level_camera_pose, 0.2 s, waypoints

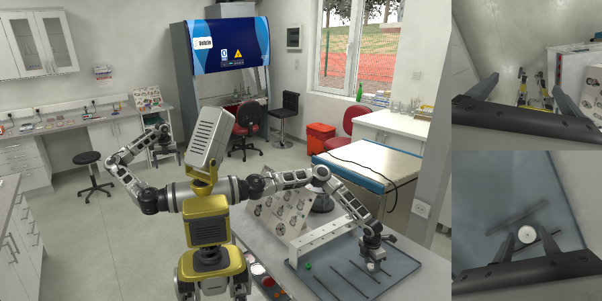R 569 972 925, 14 99 3, 22 0 -97, 50. L -351 631 1350, 0 100 0, 99 0 14, 110. Base. Camera 1004, -3 39 92, 100 7 0
R642743481514599503522500403050 L412658588500600500599500514110 B500500500

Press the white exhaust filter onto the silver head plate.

R642745481514599503522500402050
